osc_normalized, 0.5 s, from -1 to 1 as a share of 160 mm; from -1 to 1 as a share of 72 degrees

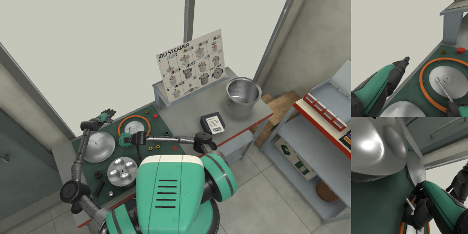R 546 30 22, 37 -19 -91, 45 89 0, 11, tips 17 29 106, 18 66 107, 6 43 74, -10 40 66, -21 39 60. L 671 67 87, -10 -24 -97, -91 42 -1, 28, tips 56 -104 74, 26 -140 101, 4 -154 102, -17 -145 98, -39 -120 89. Base. Camera -116 91 1252, 46 -28 -84, -52 -86 0

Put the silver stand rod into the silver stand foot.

[0.000, 0.002, -0.010, 0.000, 0.000, 0.000, 0.92, 0.000, 0.032, 0.000, 0.000, -0.031, 0.000, 0.000, 0.000, 0.000, 0.000, 0.000, 0.000, 0.000, 0.000, 0.000, 0.000, 0.000, 0.000, 0.000, 0.000, 0.000, 0.41, 0.000, 0.000, 0.000, 0.000, 0.000, 0.000, 0.000, 0.000, 0.000, 0.000, 0.000, 0.000, 0.000, 0.000, 0.000, 0.000, 0.000, 0.000]
